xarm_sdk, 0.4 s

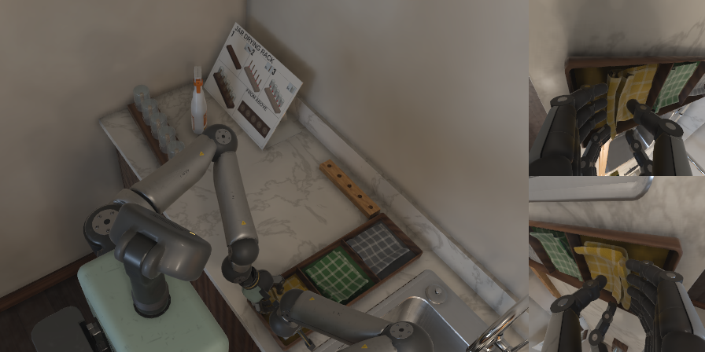R 428 -41 969, 43 25 -87, -89 -5 -45, 28, tips 0 -24 145, 23 21 147, 0 22 147, -23 22 146. L 418 42 963, 45 -19 -87, 89 5 45, 27, tips 0 24 145, 23 -22 147, 0 -21 146, -23 -21 147. Base. Camera -87 -444 2320, 42 49 -76, 81 -58 8
right.set_servo_cartesian([428.4, -41.1, 969.2, -152.5, 11.5, -81.0])
right.set_gripper_position(190)
right.move_thumb(0.0, -23.7, 144.9)
right.move_index(23.0, 21.5, 146.7)
right.move_middle(0.0, 22.2, 146.6)
right.move_ring(-23.0, 21.8, 146.5)
left.set_servo_cartesian([418.3, 42.2, 962.5, 152.5, 10.7, 87.4])
left.set_gripper_position(184)
left.move_thumb(0.0, 23.6, 144.8)
left.move_index(23.0, -21.5, 146.6)
left.move_middle(0.0, -21.5, 146.5)
left.move_ring(-23.0, -21.5, 146.5)
base.move(0.0, 0.0, 0.0)

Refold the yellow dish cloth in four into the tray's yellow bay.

right.set_servo_cartesian([426.0, -40.8, 971.0, -152.5, 11.5, -81.0])
right.set_gripper_position(192)
right.move_thumb(0.0, -24.9, 145.0)
right.move_index(23.0, 21.8, 146.7)
right.move_middle(0.0, 22.0, 146.7)
right.move_ring(-23.0, 22.1, 146.4)
left.set_servo_cartesian([416.3, 42.2, 964.4, 152.5, 10.7, 87.4])
left.set_gripper_position(188)
left.move_thumb(0.0, 23.4, 144.9)
left.move_index(23.0, -22.0, 146.5)
left.move_middle(0.0, -21.8, 146.4)
left.move_ring(-23.0, -22.1, 146.5)
base.move(0.0, 0.1, 0.0)
